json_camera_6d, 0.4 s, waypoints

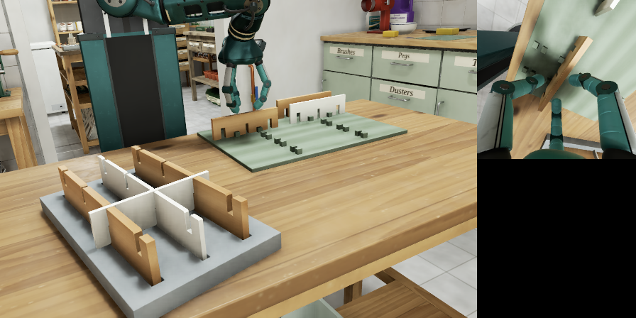R 11 -129 918, 6 93 36, 45 30 -84, 46, tips 0 -31 153, 27 16 153, -27 16 153. Base. Camera 289, -6 -93 -36
{"arm": {"position": [0.011, -0.129, 0.918], "rotation": [0.893, -0.208, 0.399, 0.446, 0.296, -0.844], "gripper": 0.046, "thumb": [0.000, -0.031, 0.153], "index": [0.027, 0.016, 0.153], "middle": [-0.027, 0.016, 0.153]}, "base": [0.000, 0.000, 0.000]}

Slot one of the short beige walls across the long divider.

{"arm": {"position": [0.018, -0.105, 0.924], "rotation": [0.892, -0.219, 0.395, 0.446, 0.294, -0.845], "gripper": 0.046, "thumb": [0.000, -0.032, 0.152], "index": [0.027, 0.015, 0.153], "middle": [-0.027, 0.016, 0.153]}, "base": [0.000, 0.000, 0.000]}
